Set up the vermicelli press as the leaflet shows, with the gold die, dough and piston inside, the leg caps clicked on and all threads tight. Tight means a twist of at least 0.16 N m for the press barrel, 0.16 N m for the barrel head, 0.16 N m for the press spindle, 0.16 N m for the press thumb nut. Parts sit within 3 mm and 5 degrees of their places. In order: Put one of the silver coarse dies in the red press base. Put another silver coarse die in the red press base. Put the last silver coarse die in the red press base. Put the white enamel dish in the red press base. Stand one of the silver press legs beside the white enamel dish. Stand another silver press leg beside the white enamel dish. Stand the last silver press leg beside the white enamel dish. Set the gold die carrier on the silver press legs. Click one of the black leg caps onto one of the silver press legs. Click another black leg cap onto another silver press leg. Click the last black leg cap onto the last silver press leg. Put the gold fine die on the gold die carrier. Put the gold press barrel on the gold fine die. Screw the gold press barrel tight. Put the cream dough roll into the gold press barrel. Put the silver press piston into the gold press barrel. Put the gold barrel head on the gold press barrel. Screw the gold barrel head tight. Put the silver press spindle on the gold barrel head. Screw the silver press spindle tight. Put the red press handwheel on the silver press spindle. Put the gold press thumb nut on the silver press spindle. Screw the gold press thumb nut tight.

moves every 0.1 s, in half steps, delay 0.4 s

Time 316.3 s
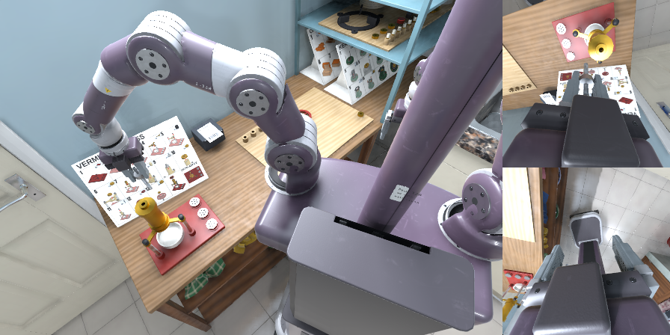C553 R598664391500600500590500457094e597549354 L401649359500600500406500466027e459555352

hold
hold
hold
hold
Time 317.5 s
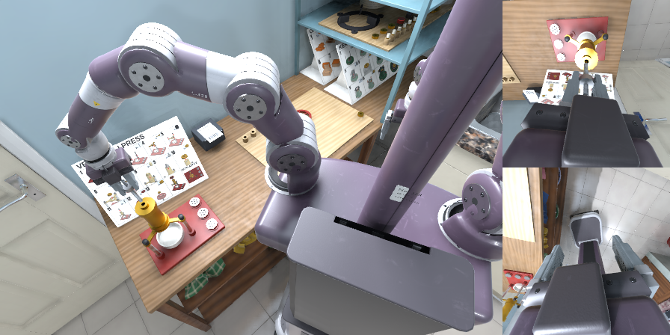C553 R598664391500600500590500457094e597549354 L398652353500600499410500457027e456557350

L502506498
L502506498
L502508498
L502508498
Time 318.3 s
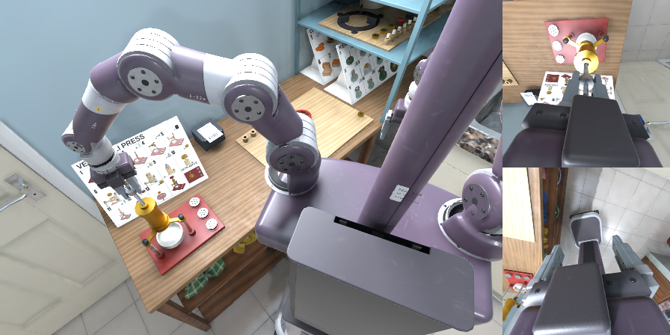C553 R598664391500600500590500457094e597549354 L398656353500600499410500457027e455559350

L502498500
hold
hold
hold
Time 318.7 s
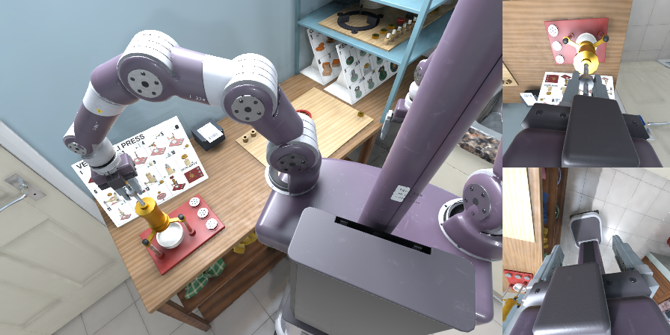C553 R598665391500600500590500457094e597549354 L398657353500600499410500457027e454559350

L502498500500544500500
L502500500500586500500
L502500500500600500500
L502500498500602500500
L502500498498600498500
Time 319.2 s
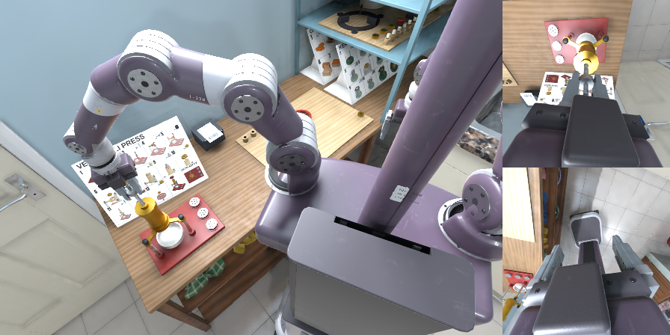C553 R598664391500600501590500457094e597549354 L398657353500600499402500478027e454559350

L504500500498600498500
L504500500500602498500
L504500498500602498500
L502500498498600498500
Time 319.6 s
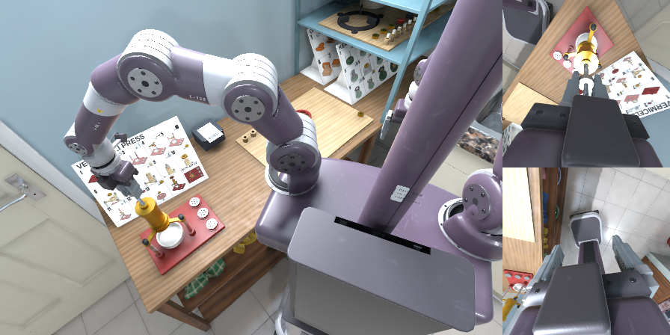C553 R598664391500600501590500457094e597549354 L398657353500600499410500544027e454559350

L504500498498600498500
L504500498498602498500
L504500498498602498500
L502500498498602498500
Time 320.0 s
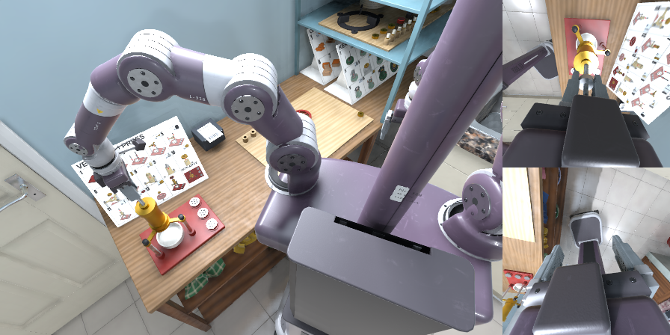C553 R598664391500600501590500457094e597549354 L398657353500600500475500597027e455559350

L502500498498602500500
L502500498498602500500
L502500498498600498500
L502500498498600498500
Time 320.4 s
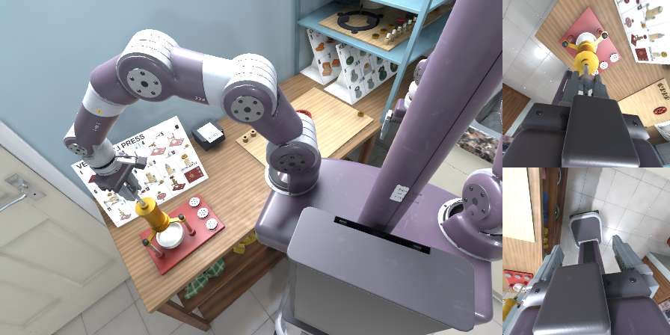C553 R598664391500600500590500457094e597549354 L398657353500600500541500591027e454559349

L502500498498602500500
L504500498500602500500
L502500498498600498500
L502500498498602498500
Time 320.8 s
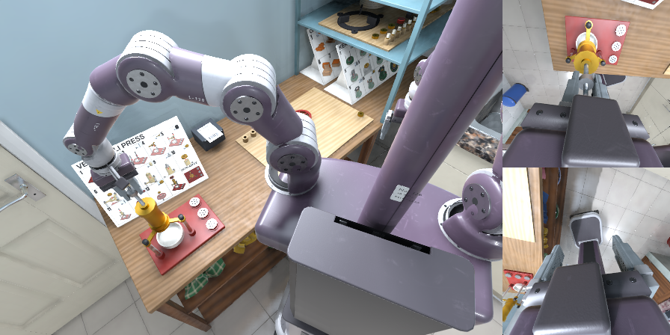C553 R598665391500600500590500457094e597549354 L398657353501600500593500537027e454559350

L502500498500602498500
L502500498500600498500
L502500498498600498500
L502500498498602498500
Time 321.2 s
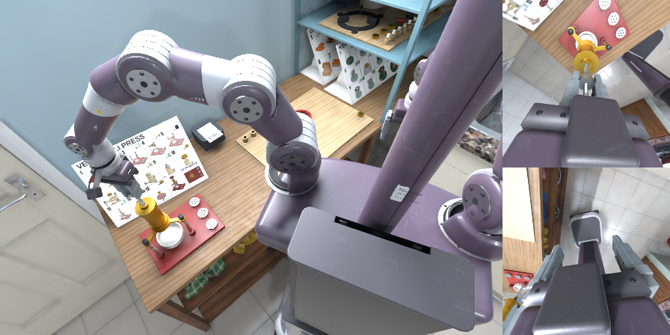C553 R598664391500600500590500457094e597549354 L398657353500600499588499452027e454559350

L502500498498594498500
L502500498498558500500
L502500498498522500500
hold
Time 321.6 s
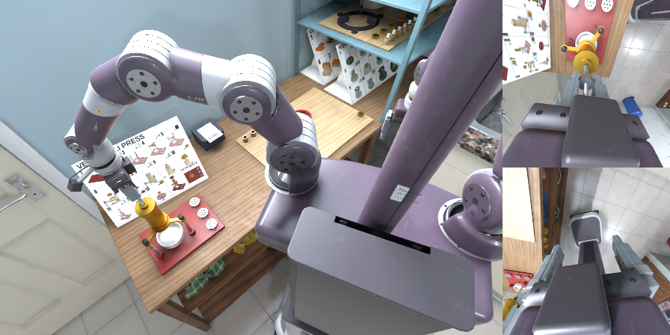C553 R598665391500600500590500457094e597549354 L398657353500600499539499408027e454559350

hold
L502498498498498500515
L502498498498492500513
L502498498500456500500
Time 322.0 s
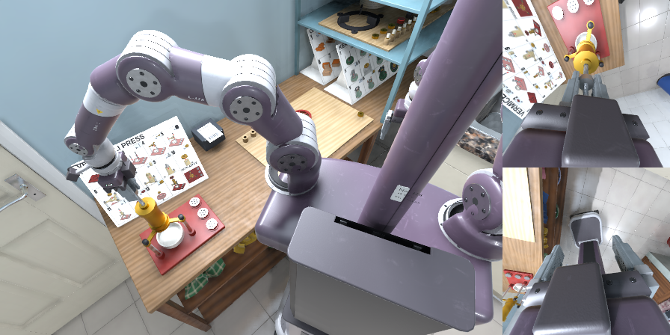C553 R598664391500600500590500457094e597549354 L398657353500600499513499401027e454559350

L502496498500418500500
L502496498500400502500
L502498500500398502500
L502498500500396502500
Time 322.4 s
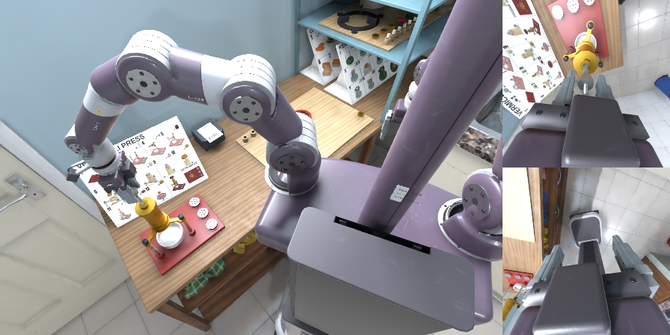C553 R598664391500600500590500457094e597549354 L398658353501600499527499404040e454559350

L502498500500396500500
L502498500500398500500
L502498498500398502500
L502498498500398502500
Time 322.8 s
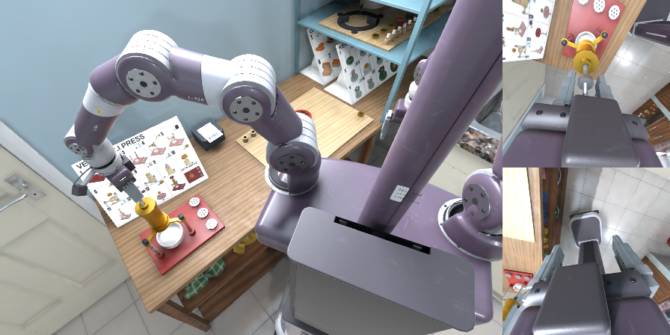C553 R598664391500600501590500457094e597549354 L398657353500600499587499450040e454559350

L502498498500398502500
L502498498500398500500
L502498500502398500500
L500498500502398502500
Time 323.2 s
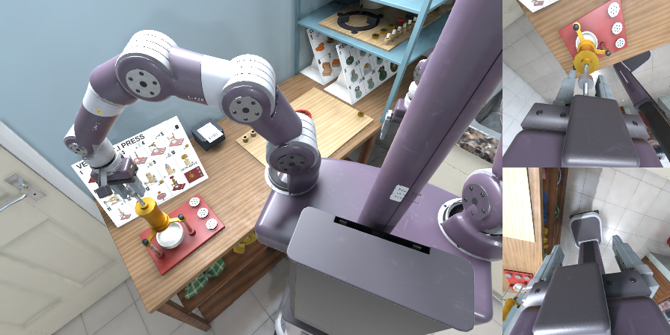C553 R598664391500600500590500457094e597549354 L398657353500600499594500535040e454559350

L502498498500398502500
L502498498500398502500
L502498500500398502500
L502498500500398500500
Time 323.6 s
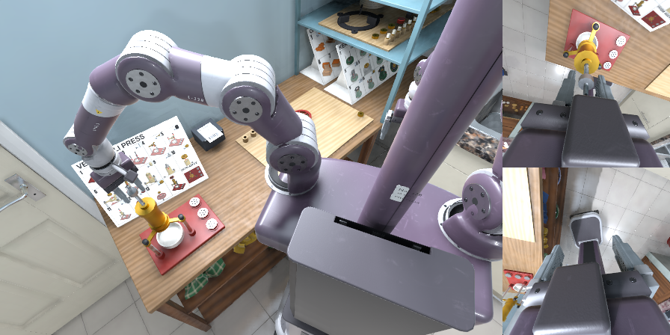C553 R598664391500600500590500457094e597549354 L398657353500600500551500586040e454559350

L502498500502398500500
L502498498502398502500
L502498498500396502500
L502498498500398502500
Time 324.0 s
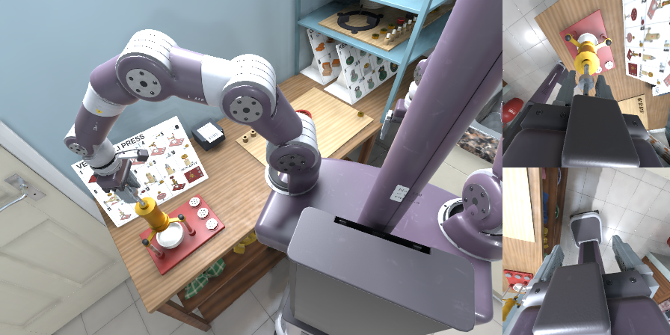C553 R598664391500600500590500457094e597549354 L398657353500600499475501597040e454559350

L502498498500398502500
L502498498500398502500
L502498500500396502500
L502498500502398502500
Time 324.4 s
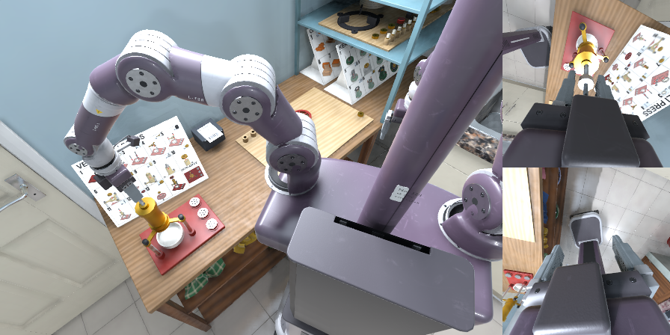C553 R598664391500600501590500457094e597549354 L398657353500600499410500543040e454559350

L502498500502398502500
L502498498500398502500
L502498498500398502500
L502498498500398502500
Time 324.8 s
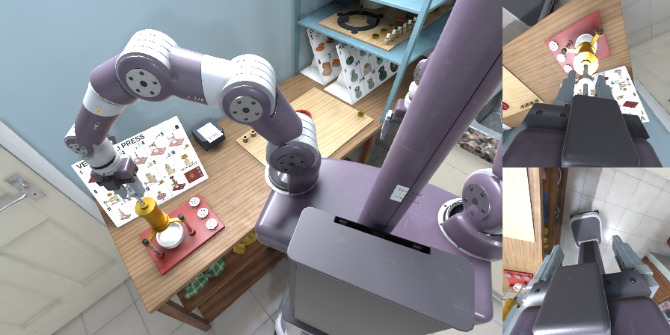C553 R598664391500600500590500457094e597549354 L398657353500600499406499466040e454559350

L502498500500404500500
L502498500500440500500
hold
hold
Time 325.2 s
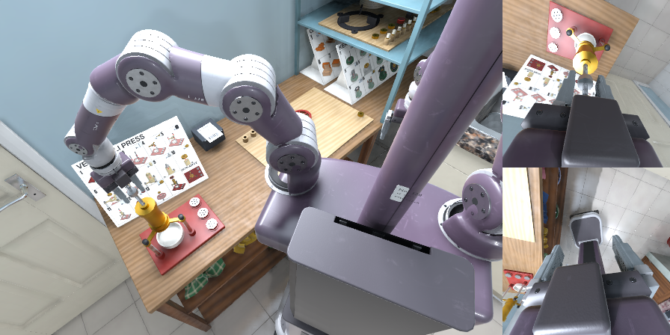C553 R598664391500600500590500457094e597549354 L398657353500600498456499410040e454559350

L504498498500500500475
hold
hold
hold
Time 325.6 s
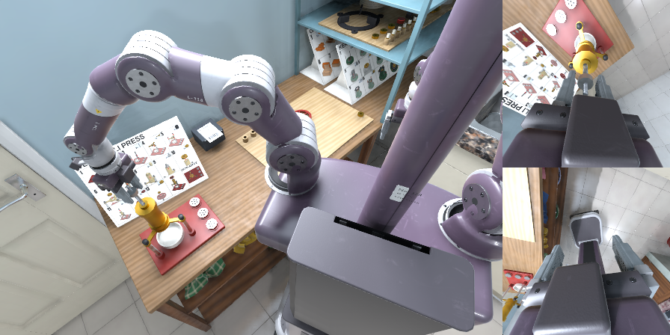C553 R598664391500600500590500457094e597549354 L398657353501600498473499404040e454559350

hold
hold
hold
hold
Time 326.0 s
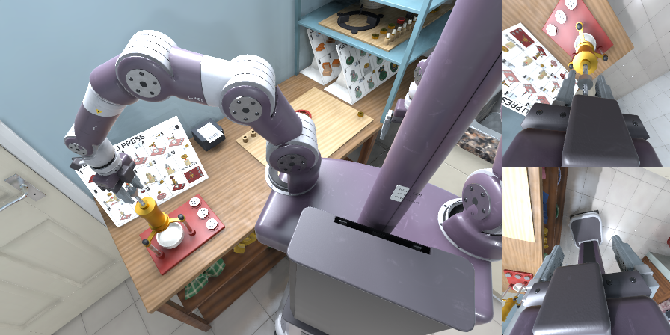C553 R598664391500600500590500457094e597549354 L398657353501600498473499404035e454559350

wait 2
L502498498500544500500
L500498498500588500500
L502498500500602500500
L502498500500602498500
L502498498500604498500
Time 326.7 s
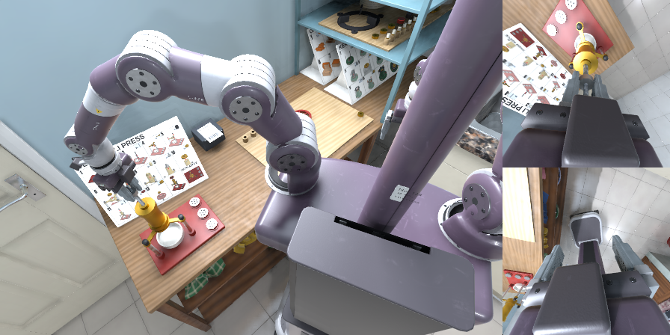C553 R598664391500600500590500457094e597549354 L398657353501600498469499405027e454559350

L502498498500602498500
L502498500500602498500
L502498500500602498500
L502498498500602498500
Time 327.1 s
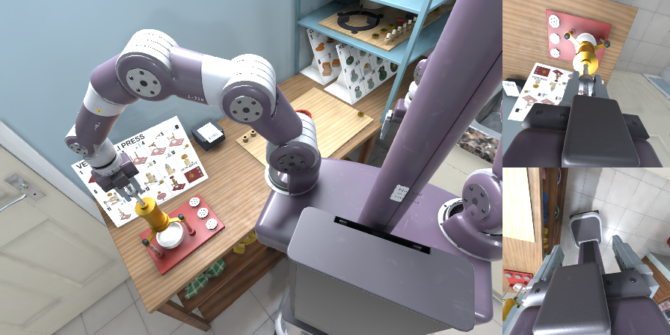C553 R598664391500600501590500457094e597549354 L398658353500600498411499454027e454559350

L504498498500602498500
L504498500498602498500
L502498500498604498500
L502498498498604498500
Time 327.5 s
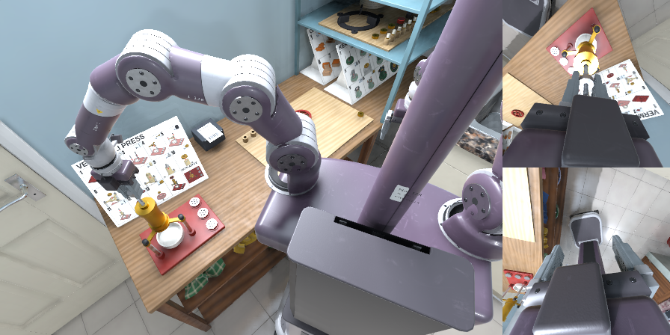C553 R598664391500600500590500457094e597549354 L398658353499600499404500530027e454559350

L504498498498602498500
L504498498498602498500
L504498498498602498500
L504498498498602498500
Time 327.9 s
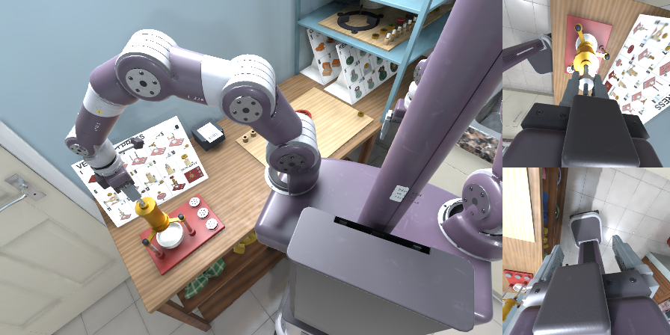C553 R598664391500600500590500457094e597549354 L398658353499600500453500588027e454559350

L504498498498604498500
L502498498498604498500
L502500498498602500500
L502500498498602500500
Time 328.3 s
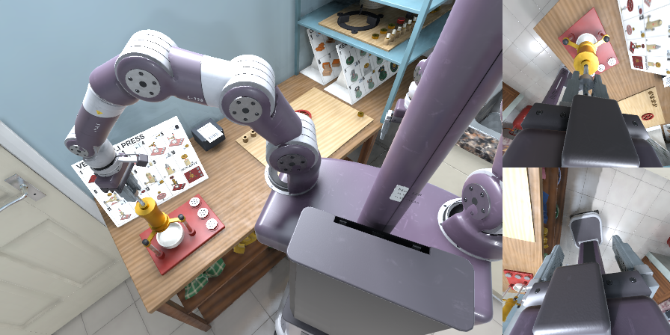C553 R598664391500600500590500457094e597549354 L398658353500600500529500596027e454559349

L502498498498602500500
L502498498498602500500
L502500498498602498500
L502498498498602498500
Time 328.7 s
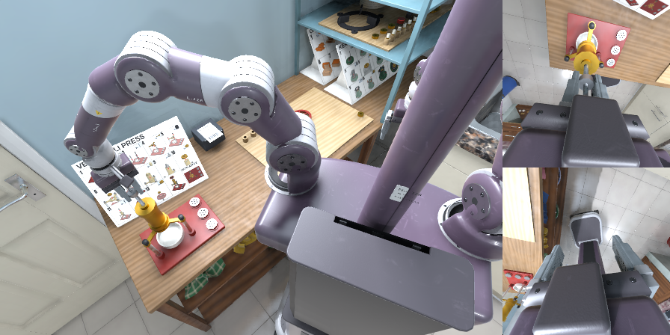C553 R598664391500600500590500457094e597549354 L398658353501600500592500538027e453559350

L502498498500604498500
L502498498500602498500
L502498498498602498500
L502498498498604498500
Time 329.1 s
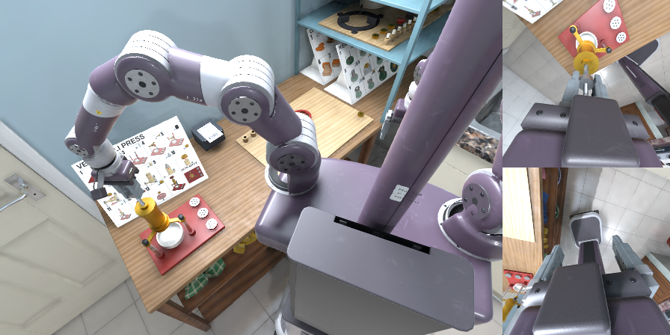C553 R598664391500600500590500457094e597549354 L398658353501600499596499471027e453559350

L502498498498596498500
L502498498498560498500
hold
L502498498
